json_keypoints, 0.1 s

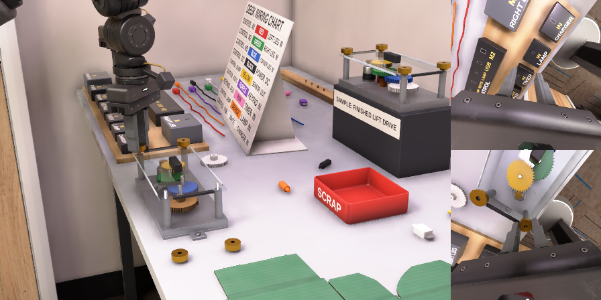R 400 -121 892, 0 0 -100, -67 -74 0, 24. L 433 191 954, 0 0 -100, -94 -33 0, 35. Base. Camera 251 -1207 1272, 27 90 -35, 95 -30 -3
{"right": {"points": [400.1, -120.7, 1012.3, 414.3, -104.4, 892.3, 385.1, -136.8, 892.4]}, "left": {"points": [432.9, 191.7, 1073.7, 407.0, 182.4, 953.7, 459.0, 200.4, 953.7]}, "base": [0.0, 0.0, 0.000]}

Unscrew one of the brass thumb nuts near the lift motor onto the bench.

{"right": {"points": [402.5, -120.4, 1014.2, 408.8, -101.5, 894.2, 395.4, -139.4, 894.2]}, "left": {"points": [433.5, 192.0, 1073.5, 407.6, 182.7, 953.6, 459.5, 200.7, 953.5]}, "base": [-0.1, 0.0, 0.000]}
